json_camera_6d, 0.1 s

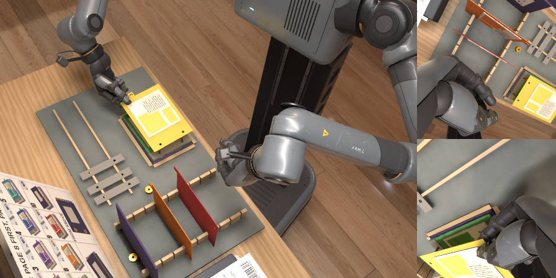R -220 -100 1259, 78 62 -9, -22 41 88, 0, tips 17 42 123, 24 54 125, 6 54 124, -14 43 56. L 32 20 995, -32 -55 77, 11 -83 -54, 5, tips 17 -36 124, 24 -58 124, 6 -58 124, -14 -58 121. Camera 1091, 6 -56 -83
{"right": {"position": [-0.220, -0.100, 1.259], "rotation": [-0.585, 0.668, -0.460, -0.224, 0.412, 0.883], "gripper": 0.000, "thumb": [0.017, 0.042, 0.123], "index": [0.024, 0.054, 0.125], "middle": [0.006, 0.054, 0.124], "ring": [-0.014, 0.043, 0.056]}, "left": {"position": [0.032, 0.020, 0.995], "rotation": [-0.939, 0.088, -0.332, 0.113, -0.833, -0.541], "gripper": 0.005, "thumb": [0.017, -0.036, 0.124], "index": [0.024, -0.058, 0.124], "middle": [0.006, -0.058, 0.124], "ring": [-0.014, -0.058, 0.121]}}

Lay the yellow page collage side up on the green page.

{"right": {"position": [-0.219, -0.100, 1.260], "rotation": [-0.592, 0.663, -0.458, -0.223, 0.411, 0.884], "gripper": 0.000, "thumb": [0.023, 0.073, 0.107], "index": [0.022, 0.034, 0.116], "middle": [0.006, 0.040, 0.115], "ring": [-0.013, 0.043, 0.056]}, "left": {"position": [0.032, 0.021, 0.995], "rotation": [-0.939, 0.088, -0.332, 0.114, -0.833, -0.541], "gripper": 0.005, "thumb": [0.017, -0.036, 0.123], "index": [0.024, -0.057, 0.124], "middle": [0.006, -0.058, 0.125], "ring": [-0.014, -0.058, 0.121]}}
